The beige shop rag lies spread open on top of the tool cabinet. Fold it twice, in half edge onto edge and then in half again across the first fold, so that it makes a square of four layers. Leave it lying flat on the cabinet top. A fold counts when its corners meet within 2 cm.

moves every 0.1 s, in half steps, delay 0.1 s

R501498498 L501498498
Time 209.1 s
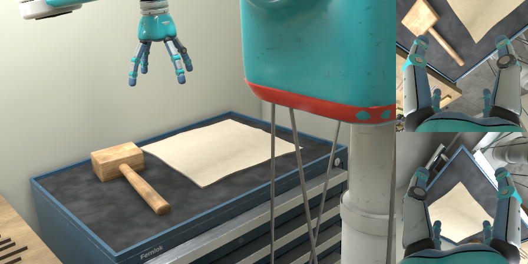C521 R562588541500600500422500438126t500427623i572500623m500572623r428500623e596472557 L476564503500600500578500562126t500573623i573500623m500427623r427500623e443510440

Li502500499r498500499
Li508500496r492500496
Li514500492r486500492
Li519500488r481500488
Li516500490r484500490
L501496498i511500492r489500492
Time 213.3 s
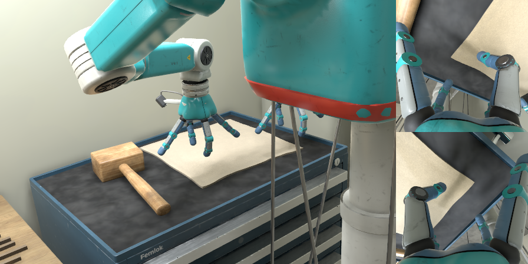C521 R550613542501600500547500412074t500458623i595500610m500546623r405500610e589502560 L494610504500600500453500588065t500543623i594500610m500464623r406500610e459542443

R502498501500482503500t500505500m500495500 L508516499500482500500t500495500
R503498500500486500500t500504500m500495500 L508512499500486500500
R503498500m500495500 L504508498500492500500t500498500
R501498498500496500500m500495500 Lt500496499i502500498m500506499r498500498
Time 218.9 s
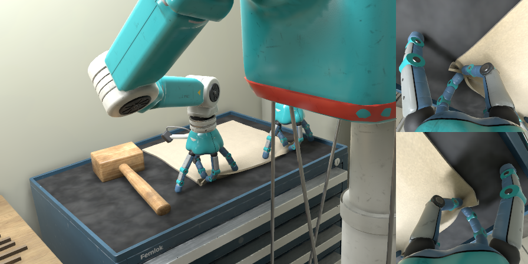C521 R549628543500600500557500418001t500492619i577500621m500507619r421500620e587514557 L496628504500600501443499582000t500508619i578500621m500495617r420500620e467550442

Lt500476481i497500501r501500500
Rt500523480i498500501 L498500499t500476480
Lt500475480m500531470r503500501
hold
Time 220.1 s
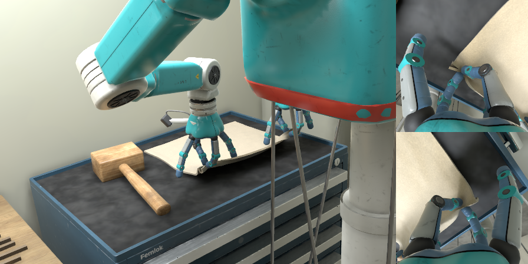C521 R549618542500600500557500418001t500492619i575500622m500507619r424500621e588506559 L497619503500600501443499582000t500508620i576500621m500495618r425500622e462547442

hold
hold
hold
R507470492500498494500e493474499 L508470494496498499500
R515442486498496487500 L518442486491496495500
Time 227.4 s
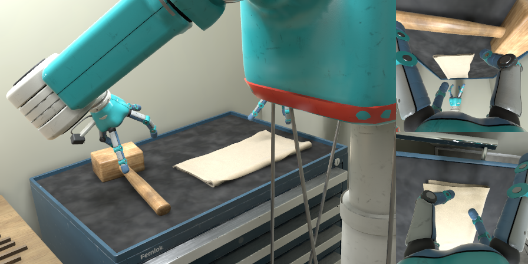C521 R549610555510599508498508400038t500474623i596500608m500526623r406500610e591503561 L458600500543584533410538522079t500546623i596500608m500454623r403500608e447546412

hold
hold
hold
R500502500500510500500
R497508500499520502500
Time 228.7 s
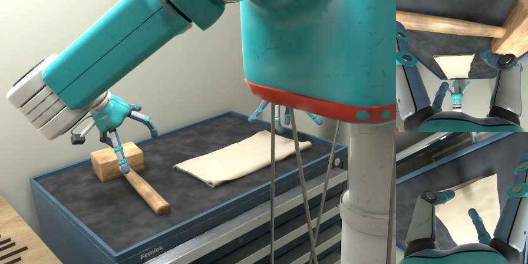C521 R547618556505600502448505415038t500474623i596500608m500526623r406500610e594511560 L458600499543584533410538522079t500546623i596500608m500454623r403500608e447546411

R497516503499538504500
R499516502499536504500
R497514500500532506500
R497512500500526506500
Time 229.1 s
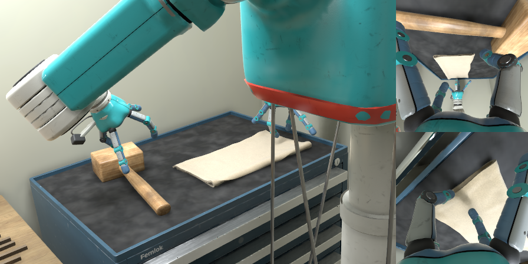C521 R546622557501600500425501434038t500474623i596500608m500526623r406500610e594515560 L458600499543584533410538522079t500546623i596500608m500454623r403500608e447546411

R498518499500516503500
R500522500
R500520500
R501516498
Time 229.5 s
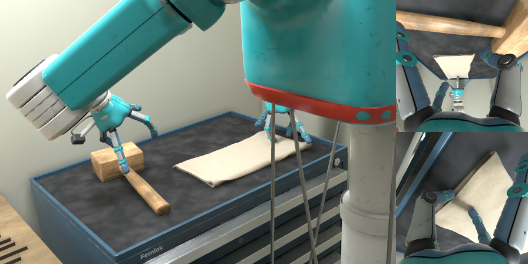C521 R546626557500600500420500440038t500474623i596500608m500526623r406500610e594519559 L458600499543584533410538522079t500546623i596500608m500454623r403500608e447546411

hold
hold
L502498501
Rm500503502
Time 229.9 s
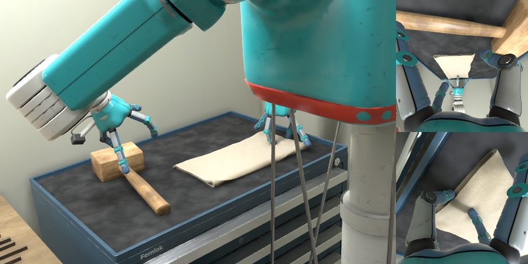C521 R545627557499600500420499440036t500474623i596500608m500524622r406500610e594519559 L458600499543584533410538522079t500546623i596500608m500454623r403500608e447546411

Rt500503500m500499502r498500498
Rt500510496i498500502m500490497r499500499
Rt500519491i495500504m500477489r502500501
R504506501t500522488m500470483r504500503
Rt500513494i495500504m500482490r505500504
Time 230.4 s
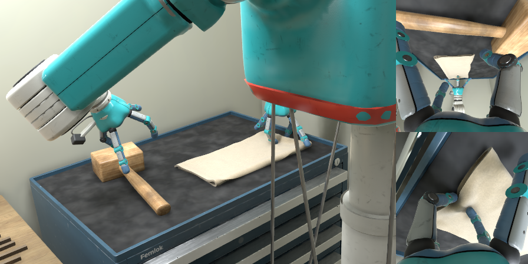C521 R546628557500600500420500440010t500488618i594500611m500511617r408500612e594520559 L458600499543584533410538522079t500546623i596500608m500454623r403500608e447546411

Rt500503500i495500504m500494499r504500503
R501496498500500500500i495500504m500496499r503500502
R500498497t500503500i494500504m500495499
Rt500504500i494500504m500497500
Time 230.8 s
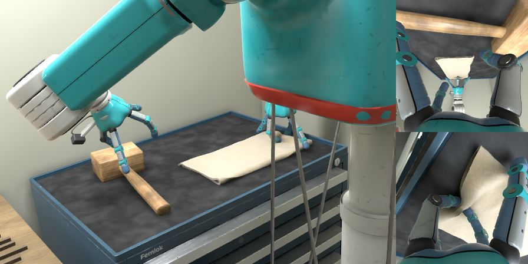C521 R546628557500600500420500440007t500488619i588500615m500508617r415500618e594520559 L458600499543584533410538522079t500546623i596500608m500454623r403500608e447546411

Rt500503501i494500504m500499502
Rt500501501i494500503m500500502
R500500497t500503499i498500501m500498500r496500497
R498502496t500509496m500489495r495500497
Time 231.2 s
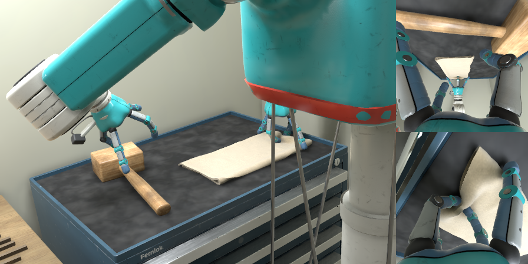C521 R545627557500600500420500440007t500489621i581500620m500509619r417500619e594520559 L458600499543584533410538522079t500546623i596500608m500454623r403500608e447546411

Rt500516491i499500500m500480487
Rt500524482m500470474r497500498
R498502496t500526479i497500501m500467469
R498502496i497500502
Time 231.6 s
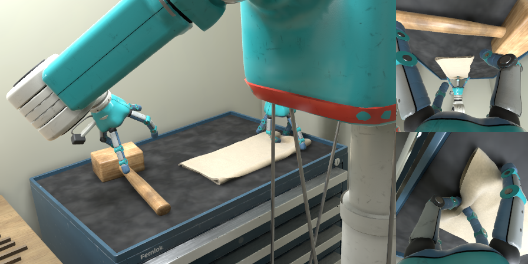C521 R545627557500600500420500440003t500491620i580500620m500508619r415500617e593520559 L458600499543584533410538522079t500546623i596500608m500454623r403500608e447546411

Rt500525479i497500502r500500499
hold
R498502496i498500501
Rr498500499
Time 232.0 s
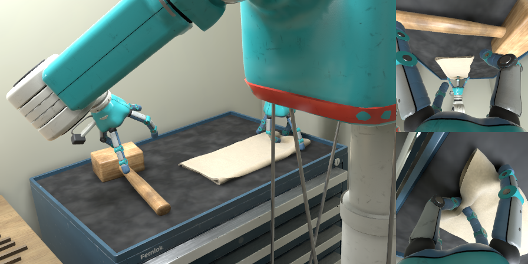C521 R545627556500600500420500440003t500491620i577500622m500508618r418500619e593520559 L458600499543584533410538522079t500546623i596500608m500454623r403500608e447546411

R498502496
R497498495i499500500
R492480491503500497500
R486460485505500494500
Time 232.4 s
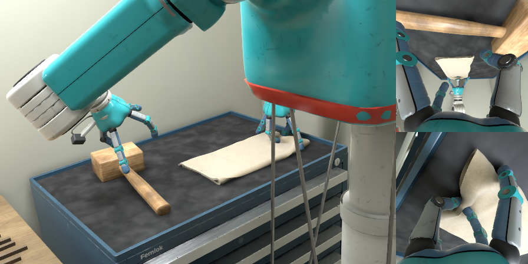C521 R544627556500600500420500440003t500491620i576500622m500508618r416500618e592519558 L458600499543584533410538522079t500546623i596500608m500454623r403500608e447546411

R473434479509500487500e458450493
R463418470512500484500e444440485
R454414462514500481500
R448422457516500479500
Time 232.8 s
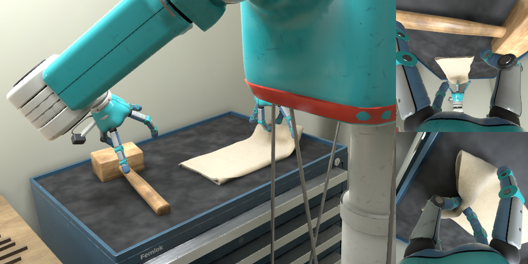C521 R538613551510599507421512440003t500491620i575500622m500507618r415500618e582508556 L458600499543584533410538522079t500546623i596500608m500454623r403500608e447546411

R437436450516500479500
R430450446516500482500
R425468443512500486500e423504430
R427486441508500491500e431518427
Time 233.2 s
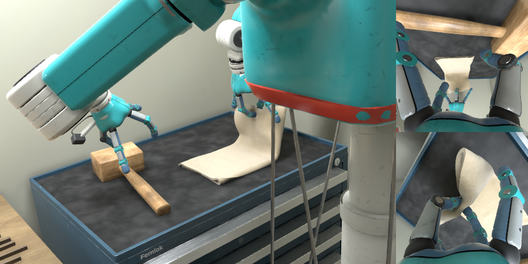C521 R524601541524596518424530443003t500491620i575500622m500507618r415500618e565505543 L458600499543584533410538522079t500546623i596500608m500454623r403500608e447546411

R430512444499500502500t500526478e449538437
R436536446491500511500e470550450
R451544459488500516500
R466538472488500516500
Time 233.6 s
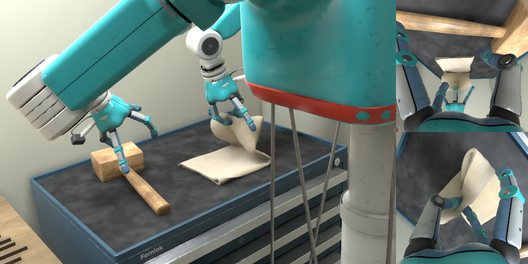C521 R508606528520597514423525442003t500491620i575500622m500507618r415500618e557514532 L458600499543584533410538522079t500546623i596500608m500454623r403500608e447546411

R483522485494500510500
hold
R500498500500500503500
hold
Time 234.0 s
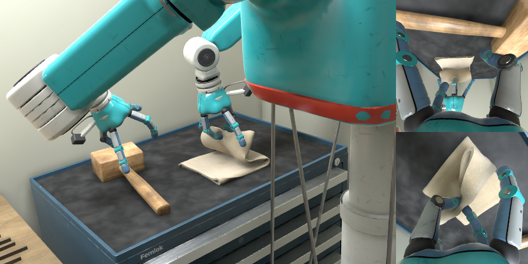C521 R506610526516598511422519441003t500491620i575500622m500507618r415500618e557517531 L458600499543584533410538522079t500546623i596500608m500454623r403500608e447546411

hold
hold
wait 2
R500500497
R492514491499500502500
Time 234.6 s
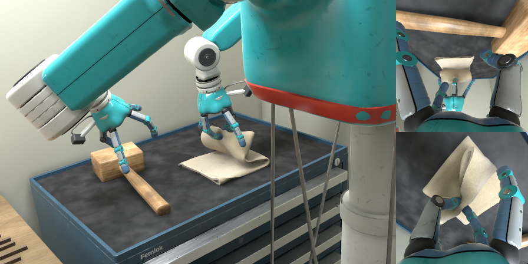C521 R506610527515598511421519441003t500491620i575500622m500507618r415500618e557517531 L458600499543584533410538522079t500546623i596500608m500454623r403500608e447546411

R482530481496500505500
R474540478495500509500
R474540478495500509500
R479534482496500507500
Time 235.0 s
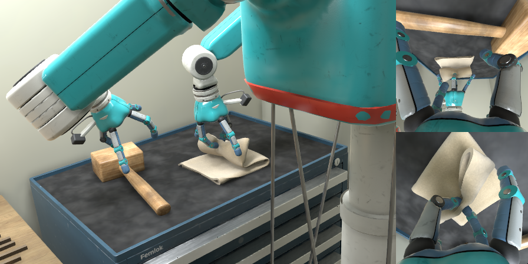C521 R501617523511599508421514441003t500491620i575500622m500507618r415500618e556526525 L458600499543584533410538522079t500546623i596500608m500454623r403500608e447546411

R483524485
hold
R498502496
R500498500499500502500
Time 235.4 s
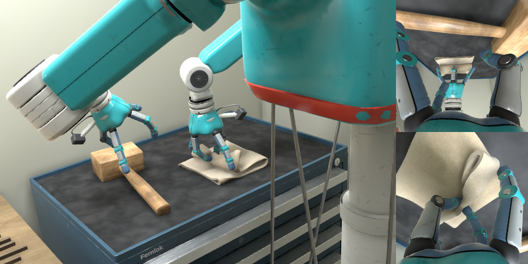C521 R498621521509599507421511440003t500491620i575500622m500507618r415500618e555530520 L458600499543584533410538522079t500546623i596500608m500454623r403500608e447546411

R501498498
hold
hold
Rt500524481m500470473
R501494498t500522484m500473477
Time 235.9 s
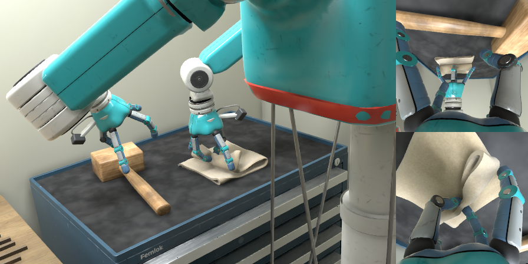C521 R498622521508599506421510440003t500491620i575500622m500507619r415500618e555530520 L458600499543584533410538522079t500546623i596500608m500454623r403500608e447546411

R501492498t500516489i505500498m500480485r497500498
Rt500502498i512500494m500497498r493500495
R501494498t500492502i516500491m500510504
R501494498t500490502m500512504r491500492
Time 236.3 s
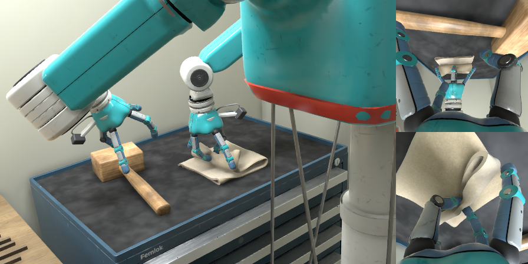C521 R498621521508599506420510440008t500488621i586500617m500510620r410500614e555529521 L458600499543584533410538522079t500546623i596500608m500454623r403500608e447546411

R503492500t500488502i508500494m500515504
R503486500t500493501i506500495m500509502
R501448498t500495500i505500496m500507500r494500495e496454529
R504410501t500497500m500504500e498420548
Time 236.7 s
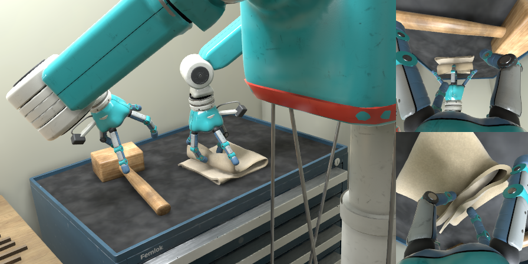C521 R498616521508599506420510440032t500477623i595500610m500523623r407500612e555525524 L458600499543584533410538522079t500546623i596500608m500454623r403500608e447546411

R528400511497500503500t500496500m500504500r497500497
R552412516493500508500t500496500m500504500r498500498
R571432522491500511500t500495500m500505500
R574452522491500511500r497500497
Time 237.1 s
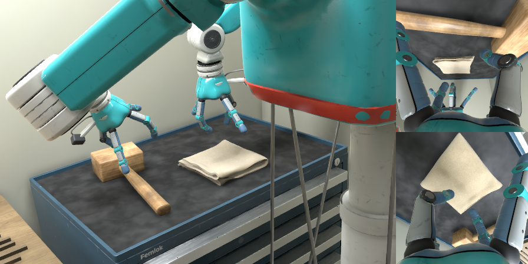C521 R507598524503600503420504440042t500472623i596500609m500527623r406500610e564506542 L458600500543584533410538522079t500546623i596500608m500454623r403500608e447546411

R548474512
hold
R501498496498500499500r498500498
hold
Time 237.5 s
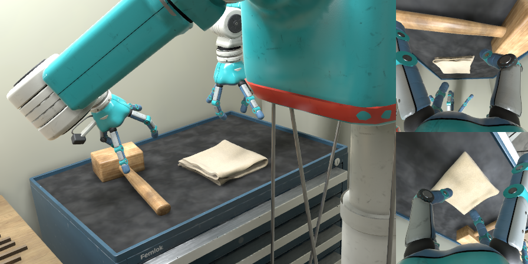C521 R513595526501600500420501440046t500470623i596500609m500530623r406500610e570502548 L458600499543584533410538522079t500546623i596500608m500454623r403500608e447546411

hold
Rr498500498
hold
hold
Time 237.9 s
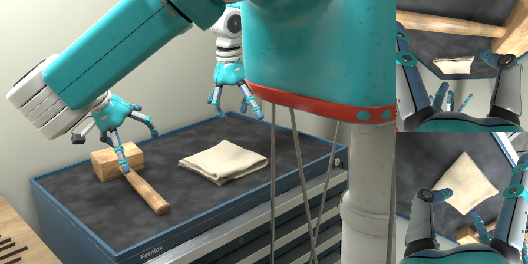C521 R513595526501600500420501440046t500470623i596500609m500530623r406500611e570502548 L458600499543584533410538522079t500546623i596500608m500454623r403500608e447546411

hold
hold
hold
hold
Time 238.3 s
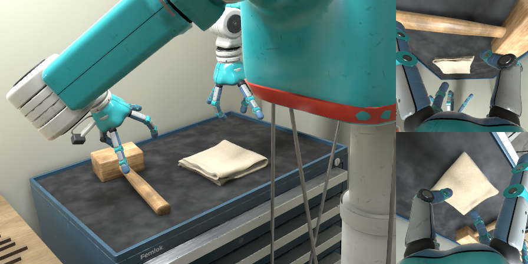C521 R513595526501600500420501440046t500470623i596500609m500530623r406500611e570502548 L458600499543584533410538522079t500546623i596500608m500454623r403500608e447546411

hold
hold
hold
hold
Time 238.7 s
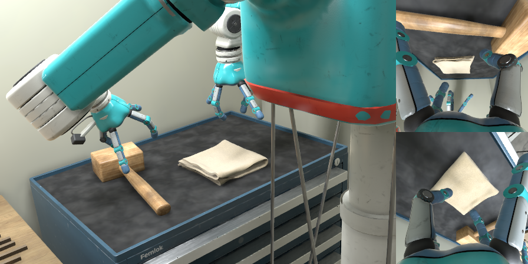C521 R513595526501600500420501440046t500470623i596500609m500530623r406500611e570502548 L458600499543584533410538522079t500546623i596500608m500454623r403500608e447546411

done
